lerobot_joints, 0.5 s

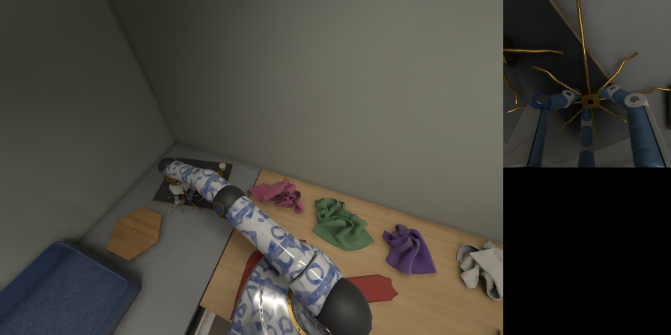R joints -63 82 30 29 -31 68 -45, 287 633 844, 2 7 -100, -54 84 5, 28, tips 0 -20 146, 23 13 147, -17 8 146. Torso joints 592. Base. Head 20 52. Camera 11 177 1609, 58 21 -79, 34 -94 0
{"j1.pos": -63.2, "j2.pos": 82.5, "j3.pos": 29.6, "j4.pos": 29.3, "j5.pos": -31.5, "j6.pos": 67.9, "j7.pos": -44.8, "grip.pos": 20, "thumb_x.pos": 0.0, "thumb_y.pos": -20.2, "thumb_z.pos": 146.5, "index_x.pos": 22.9, "index_y.pos": 13.1, "index_z.pos": 147.0, "middle_x.pos": -17.1, "middle_y.pos": 8.4, "middle_z.pos": 146.4, "t1.pos": 592.0, "forward.pos": 0.0, "left.pos": 0.0, "turn_left.pos": 0.0, "pan.pos": 19.9, "tilt.pos": 52.0}

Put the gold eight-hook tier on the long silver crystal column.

{"j1.pos": -59.0, "j2.pos": 70.7, "j3.pos": 29.7, "j4.pos": 45.8, "j5.pos": -30.8, "j6.pos": 64.9, "j7.pos": -41.2, "grip.pos": 7, "thumb_x.pos": 0.0, "thumb_y.pos": -15.0, "thumb_z.pos": 143.3, "index_x.pos": 11.2, "index_y.pos": 6.4, "index_z.pos": 141.6, "middle_x.pos": -9.5, "middle_y.pos": 5.8, "middle_z.pos": 141.4, "t1.pos": 592.1, "forward.pos": 0.0, "left.pos": 0.0, "turn_left.pos": 0.0, "pan.pos": 19.9, "tilt.pos": 52.0}
